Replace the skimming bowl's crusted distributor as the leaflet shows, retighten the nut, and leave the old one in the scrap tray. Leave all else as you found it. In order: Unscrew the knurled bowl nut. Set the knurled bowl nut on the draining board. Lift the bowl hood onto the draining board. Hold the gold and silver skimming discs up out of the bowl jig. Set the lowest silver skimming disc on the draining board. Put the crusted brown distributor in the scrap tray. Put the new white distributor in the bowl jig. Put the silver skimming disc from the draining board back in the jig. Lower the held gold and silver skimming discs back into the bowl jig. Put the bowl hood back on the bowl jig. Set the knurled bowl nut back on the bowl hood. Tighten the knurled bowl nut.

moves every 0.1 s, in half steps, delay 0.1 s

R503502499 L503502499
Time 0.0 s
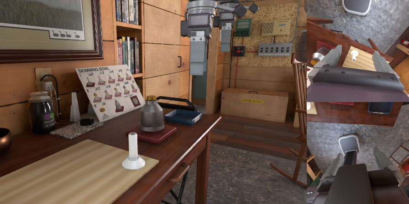C513 R567500451500600500530500596094e606390432 L529513382500600500470500404094e564402357

B504498497
B513493490
B526486480
B538480471
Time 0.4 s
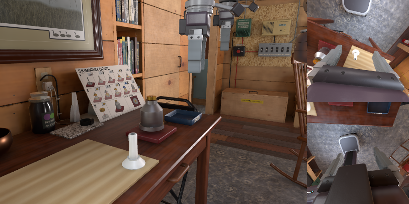C513 R566498455500600500532500595094e604389436 L526511388500600501468500405094e560401363

B548474463
R492508510 B553471458
B555469456
B552471459
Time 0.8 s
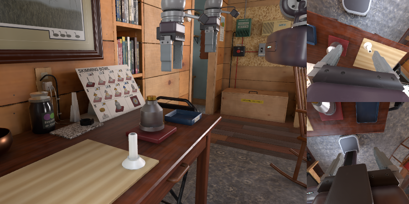C513 R558500482500600500543500590094e595389457 L511512420500600500457500410094e543402389

B547473463
B540478469
L502500494 B529485477
B515492488
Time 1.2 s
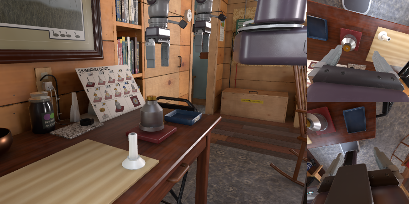C513 R556500503500600499551501586094e590389474 L503513445500600499449499414094e532402411

hold
hold
hold
hold
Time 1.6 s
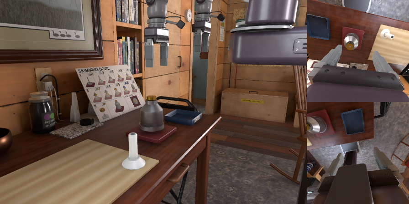C513 R557500502500600500552500586094e590389475 L504512445500600500448500414094e531402413

hold
hold
hold
hold
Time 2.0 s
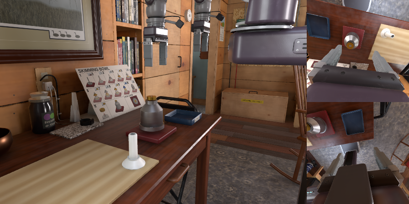C513 R556500503500600500552500586094e590390475 L503513446500600500448500414094e531402413

hold
hold
R490510503 L500504500500504500500
R476522506 L499506502500510500496
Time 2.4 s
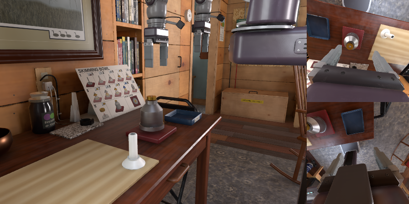C513 R556501503500600500552500586094e589390476 L503513446500600500448500415094e531402413

R455538511 L498510506500518500500
R436554516 L496514509500526500496
R424564520 L496518511500532500500
R419572521 L498522510500534500496
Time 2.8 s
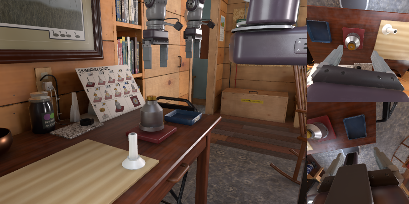C513 R543511506501600500552500586094e576398483 L502516448500600499433500425086e529404415

R416572524 L498518512502536501500
R416572524 L498518512500536500496
R421568521 L498520512500536500500
R429562518 L498520512500536500496
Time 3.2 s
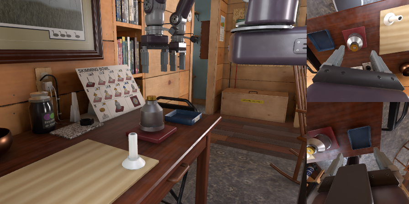C513 R526525511501600499552500586094e560413489 L501519451500600499416500445078e528407418

R447548514 L498520512500538500500
R469528509 L497518514502536501497
R486514503 L498518512502536501500
L498518510502536501496
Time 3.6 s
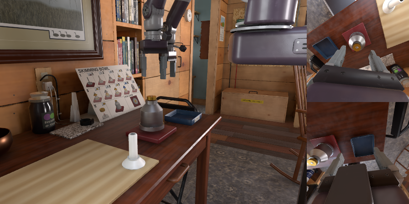C513 R518532514501600500552500586094e555421491 L500523454500600500405500469071e526411421

L498518512500536500500
L497520514500536500496
L495522513500536500500
L496524511502536501500
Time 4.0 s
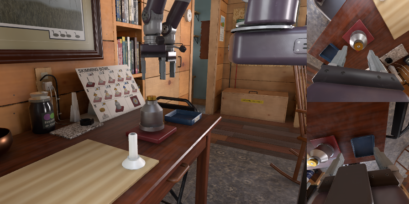C513 R518532514500600500552500586094e555421491 L499527456500600499400500496063e525415424

L498536510502530501500
R501500498 L499552508502524501497
L499570504500516500500
L500576500499508502500
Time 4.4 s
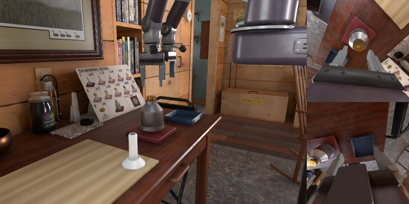C513 R518532514500600500552500586094e555421491 L498537459501600500401501514060e522423428

L501564498
L501542498502500501500
L501522498
L503510499
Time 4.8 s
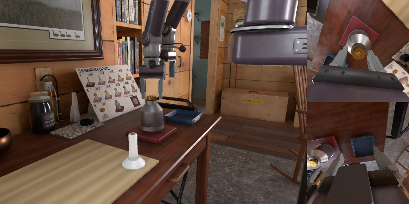C513 R518532514500600500552500586094e555421491 L498547459500600500401500515060e520430431

hold
hold
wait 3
R503502497 L501502496
hold
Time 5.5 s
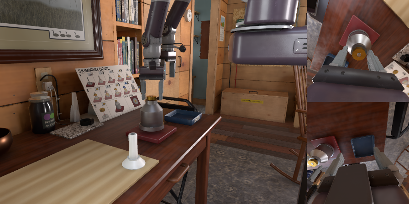C513 R518532514500600500552500586094e555421491 L499547459500600500401500515060e520430431

hold
hold
L497500501
L495498502500500500466
hold
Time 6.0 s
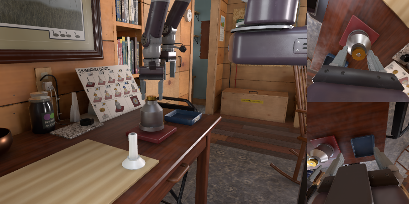C513 R518532514500600500552500586094e555421491 L498547459500600500401500515045e520430431

hold
hold
R501502498501500503500 L501502498500494500500
R498506499507500509500 L503502499500456500500
R497512501513500518500 L503502499500414500500
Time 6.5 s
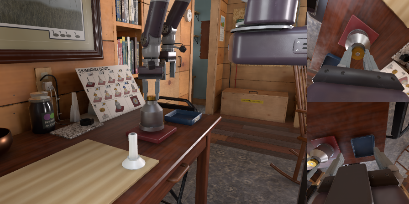C513 R518532514499600501552500586094e555420491 L498547459500600500401500511037e519430431

R495516502515500527500 L503502499500392500500
R495518502518500531500 L501502498500388500500
R494518504521500534500 L501502498500386500500
R492518503521500534500 L501502496500388500500
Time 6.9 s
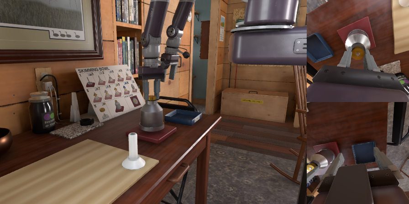C513 R517536514480597512552500586094e557420490 L498547459500600500421500438037e519430431

R492518503521500534500 L501502496500390500500
R493516502521500534500 L501502496500390500500
R495514502521500534500 L501502496500388500500
R495514502521502534500 L501502496500388500500
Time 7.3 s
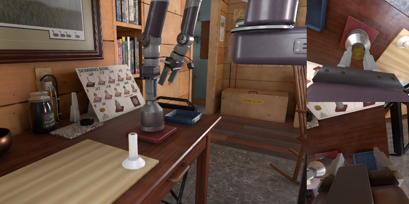C513 R515539516458587525552500586094e556424490 L498547459500600500489500401037e520430431

R495514502521502534500 L502502494500386500500
R494514500523500535500 L502502494500386500500
R493514502523500535500 L503502493500390500500
R495514502521500534500 L503502493500390500500
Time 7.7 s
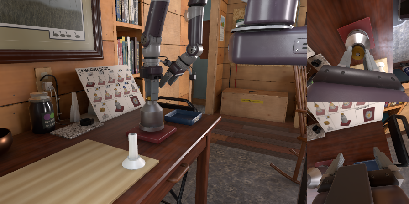C513 R513542517439570537552500585094e554435491 L498547459500600500565500424037e520430431

R497514501521500536500 L503502493500388500500
R498512499521500534500 L503502493500394500500
R499510497520500531500 L503502493500434500500
R499510497516500525500 L504502491500474500500
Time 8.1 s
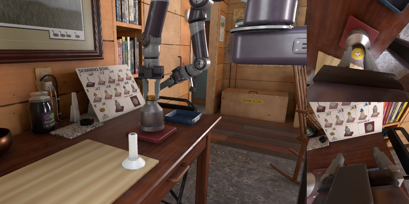C513 R512544518425547546552500585094e552451493 L498547460500600500599500489037e520430431

R500506496509500514500
hold
hold
R501500496502500501500
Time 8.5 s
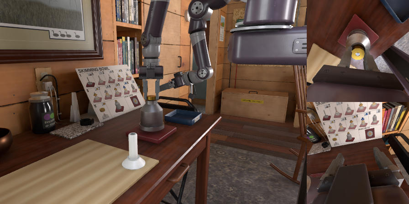C513 R512545518421538548552500585094e552456493 L498547460500600500600500494037e520430431

hold
hold
hold
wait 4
L504502491498500499520
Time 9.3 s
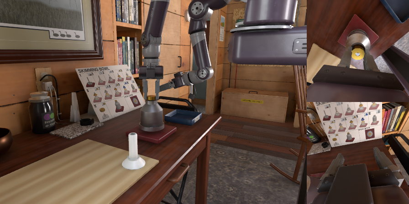C513 R512545518421537548552500585094e552456493 L498547460500600500600500494037e520430431

hold
hold
hold
L500502500502526501500
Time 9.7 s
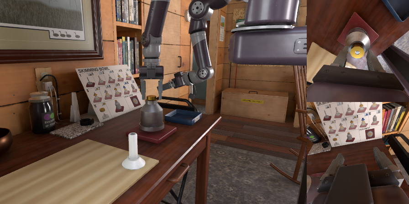C513 R512545517421537548552500585094e552456492 L498547458500600500600500495057e520430431

L502502501502570501500
L503500499500604500500
R501500496 L501500498500614500500
L501502498500616500500
